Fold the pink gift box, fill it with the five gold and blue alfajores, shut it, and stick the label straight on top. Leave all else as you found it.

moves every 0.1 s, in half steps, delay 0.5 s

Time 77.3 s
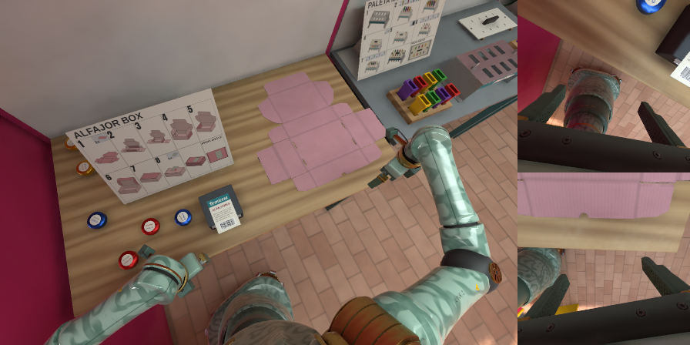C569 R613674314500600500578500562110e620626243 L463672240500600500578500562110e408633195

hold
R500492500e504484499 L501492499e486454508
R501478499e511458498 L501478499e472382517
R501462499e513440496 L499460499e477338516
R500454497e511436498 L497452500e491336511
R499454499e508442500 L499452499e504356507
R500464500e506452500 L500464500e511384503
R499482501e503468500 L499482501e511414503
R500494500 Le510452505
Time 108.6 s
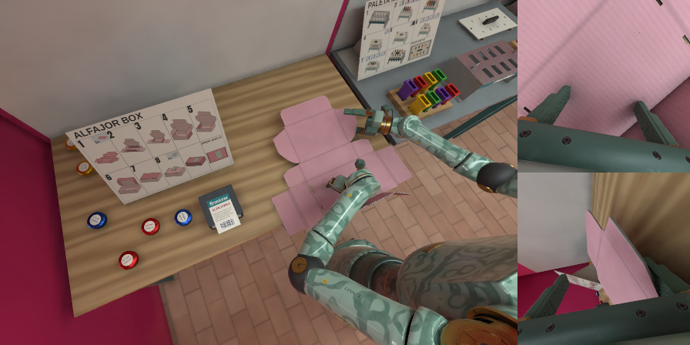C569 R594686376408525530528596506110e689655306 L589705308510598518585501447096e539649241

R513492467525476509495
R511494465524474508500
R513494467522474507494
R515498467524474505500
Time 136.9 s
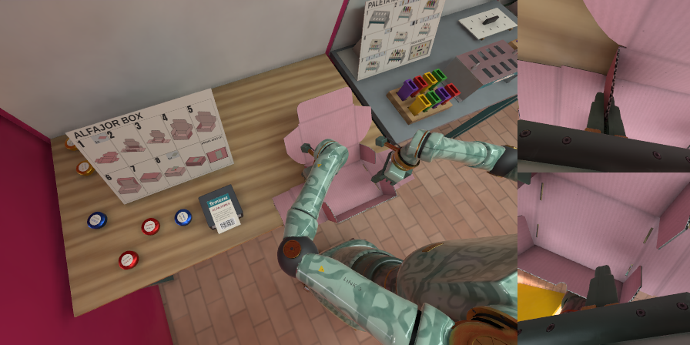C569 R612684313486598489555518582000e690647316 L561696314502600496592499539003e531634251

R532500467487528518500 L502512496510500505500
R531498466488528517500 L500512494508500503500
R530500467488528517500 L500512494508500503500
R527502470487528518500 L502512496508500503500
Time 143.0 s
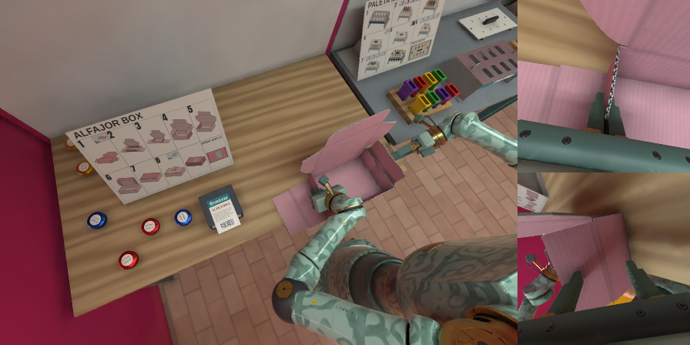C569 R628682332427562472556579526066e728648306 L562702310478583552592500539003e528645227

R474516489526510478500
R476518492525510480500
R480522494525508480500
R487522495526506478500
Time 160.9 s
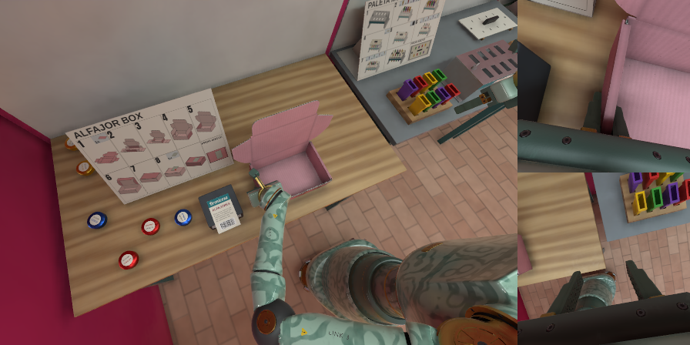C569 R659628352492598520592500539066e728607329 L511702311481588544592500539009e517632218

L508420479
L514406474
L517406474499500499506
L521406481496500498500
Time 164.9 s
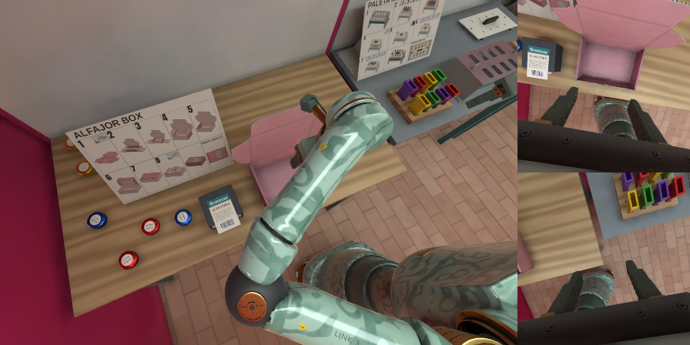C569 R661624349493598519594500535066e729600321 L539623305493598519594500535076e506594238

B492543459
B491546456
B490548454
B490550453
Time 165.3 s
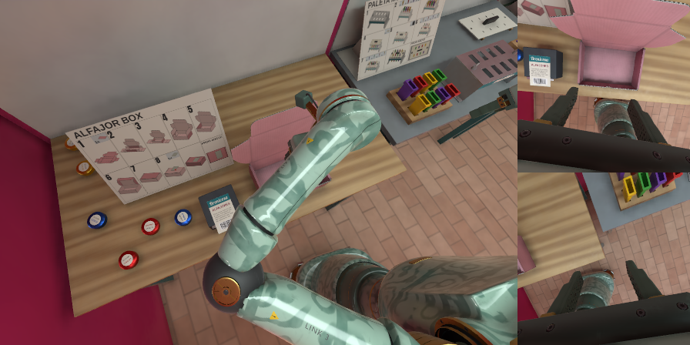C569 R662624340495598520596500527066e726600306 L536623307495598520596500527076e497594242

B490552451
B490554449
B490555448
B489555448
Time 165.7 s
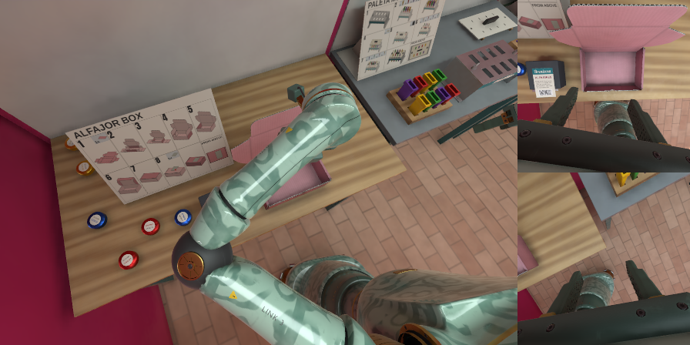C569 R660624327497598520599500515066e720600285 L531623310497598520599500514076e485594250

B489556447
B489556446
B490556447
B490556447
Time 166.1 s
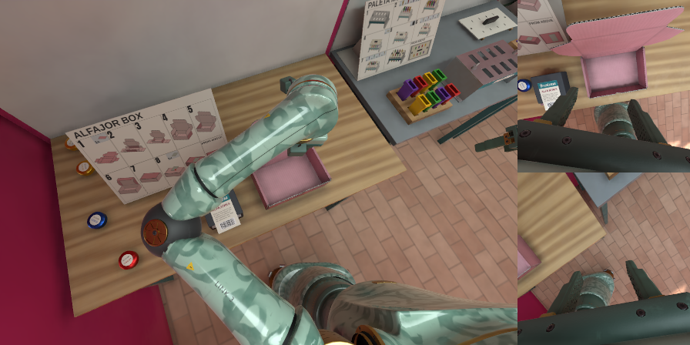C569 R656624312500598521600500500066e709600262 L526623313500598521600500500076e471594262

B490554448
B489554448
B489553450
B490551452
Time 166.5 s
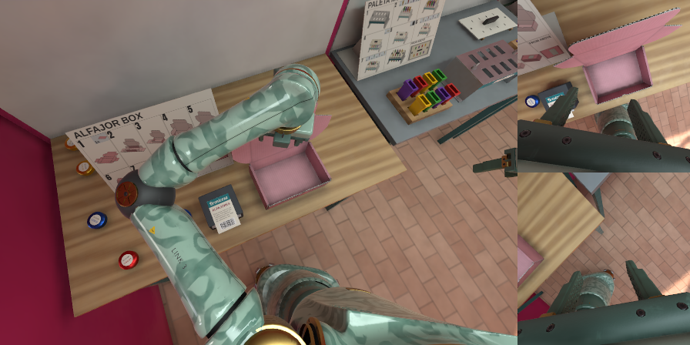C569 R649624297503598520599500484066e694600239 L521623318504598520599500484076e459594276

B491549454
B491547456
B491544458
B491542460
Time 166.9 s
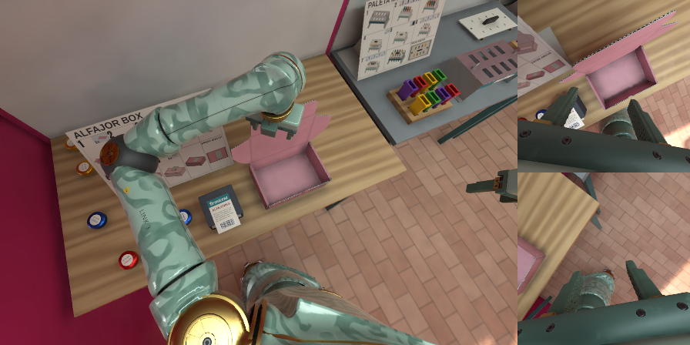C569 R641624283506598519595500469066e675600218 L517623324507598520595500469076e449594292

B492539463
B493536466
B493532470
B494528473
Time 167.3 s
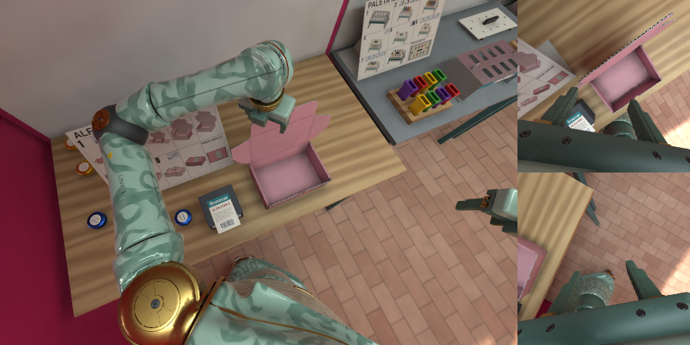C569 R631624272509598518590500456066e656600203 L514623330509598518590500456076e443594308

B495525476
B495522479
B496517484
B497513488
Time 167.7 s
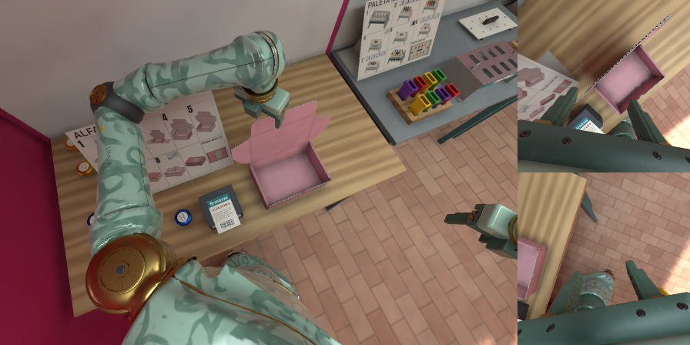C569 R622624264511598517584500446066e639600193 L513623335511598517584500446076e439594321

B498509491
B499505495
hold
hold
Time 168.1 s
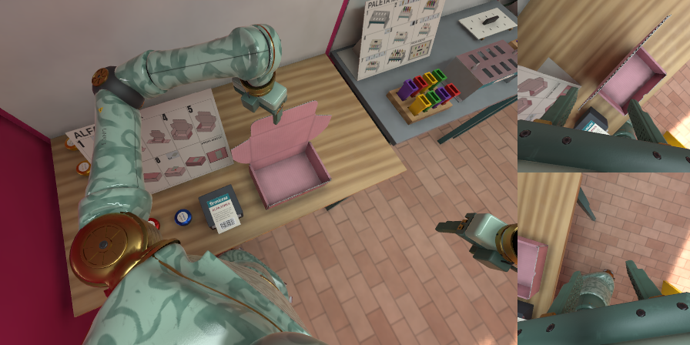C569 R615624259512598516580500440066e628600187 L512623338513598516580500440076e438594329

hold
L461496508500492500500
L423494517500482500500
L400492522500478500500
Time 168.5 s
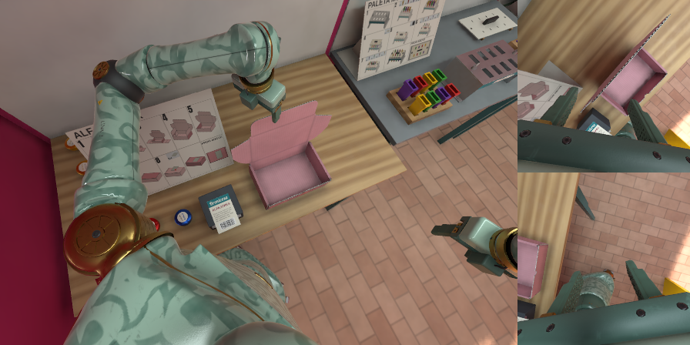C569 R613624257513598516578500438066e623600185 L512623339513598516578500438076e437594333

L393494523500476500500
L394496521500476500500
L393496520500478500500
L390498517500478500500
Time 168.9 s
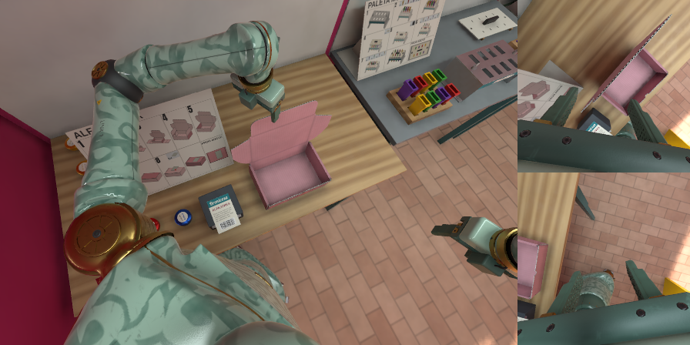C569 R613624257513598516578500438066e623600185 L509623340513598516580500439076e434594332

L390500514499478501500
L392502516500478503500
L392502518500478503500
L390506520499478501500
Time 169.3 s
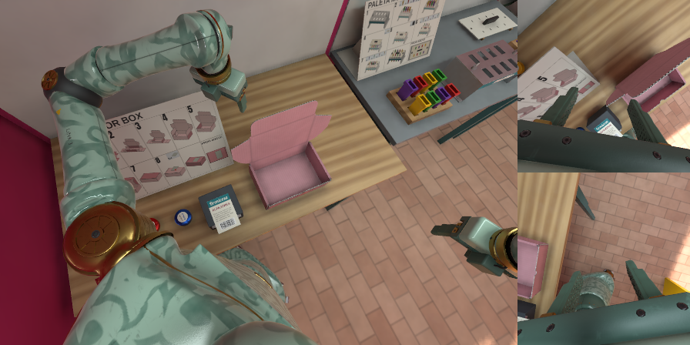C569 R613624257513598516578500438066e623600185 L487621345510598518589499454076e415592325

L389512518499478501500
L392514516499478501500
L393516514499478501500
L393518511497476500500
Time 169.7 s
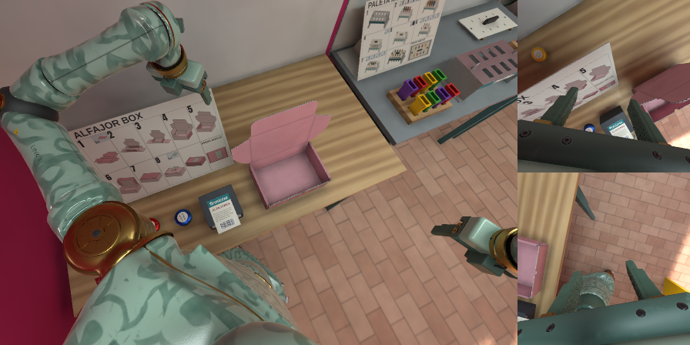C569 R613624257513598516578500438066e623600185 L464621348507598520595499469076e397591312

L394520509497476500500e474504448
L394520509499476501500e478510452
L394522506496474501500e482504457
L394526500496472501500e487504466
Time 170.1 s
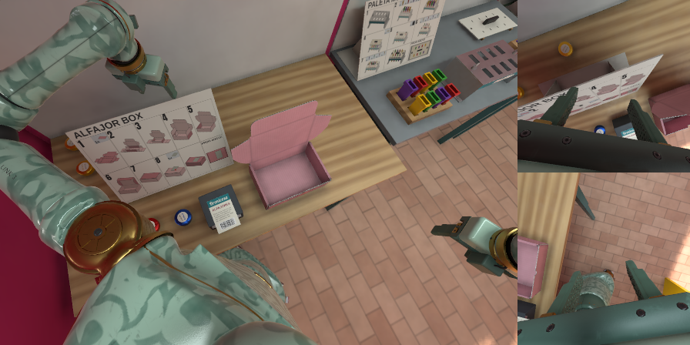C569 R613624257513598516578500438066e623600185 L440624352504598520599500485076e385590297

L394528497494472500500
L396530493494472500500
L400532489494472500500
L403536483494474500500e493510474
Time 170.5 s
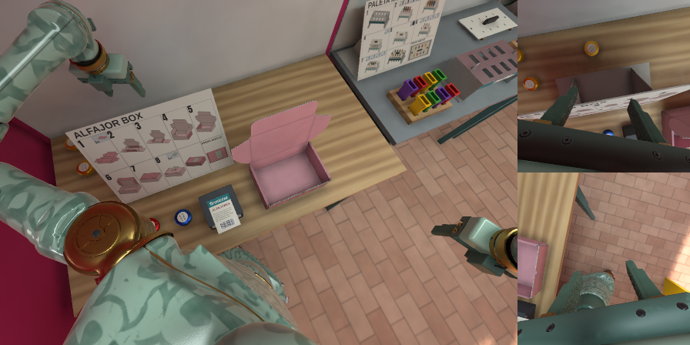C569 R613624257513598516578500438066e623600185 L417628355501598518600499502076e379590285

L406538475494476500500e494516479
L407542467493478498500e494516476
L408546460493480498500e494516470
L417548454496486498500e493514471
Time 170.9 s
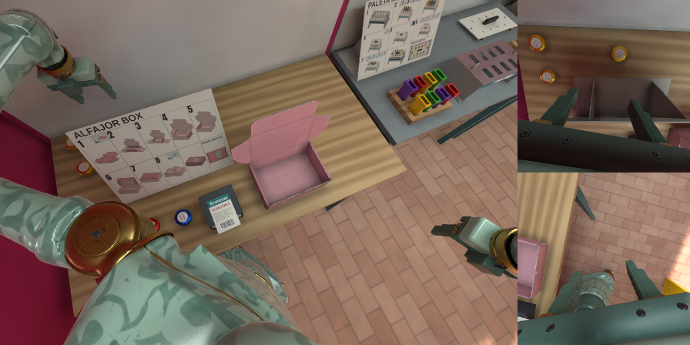C569 R613624257513598516578500438066e623600185 L394634354498599513597499523076e376591278

L424552447494488497500e494518470
L433560445494490497500e497526467
L441570445496494498500e497532473
L454576453496496498500e499536479
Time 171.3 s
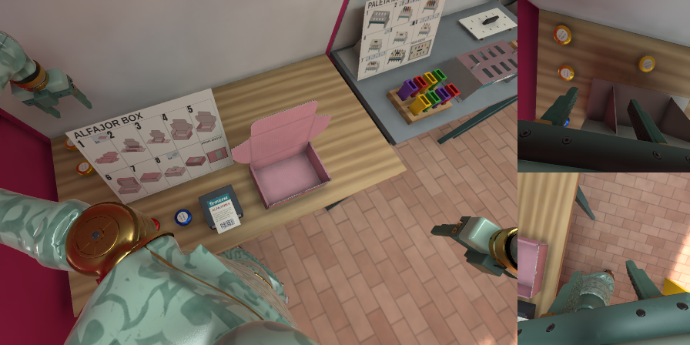C569 R613624257513598516578500438066e623601185 L373643349497600508591499540076e375593273

Re500500500 L465580459e502538485
L478582474e506540492
L489572485499500501500e506536500
L497542494
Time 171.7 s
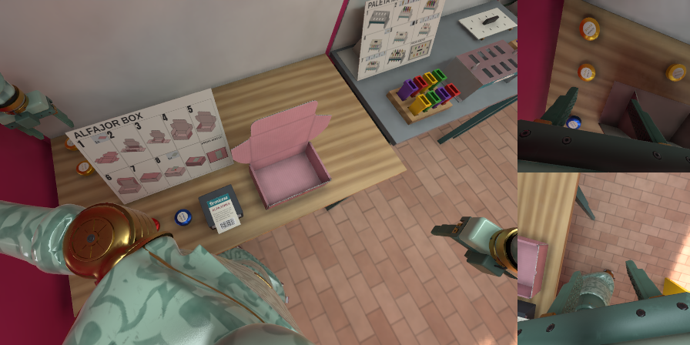C569 R613624257513598516578500438066e623601185 L357655338499600503587499549076e374598266

L499514499
L500500500
hold
hold
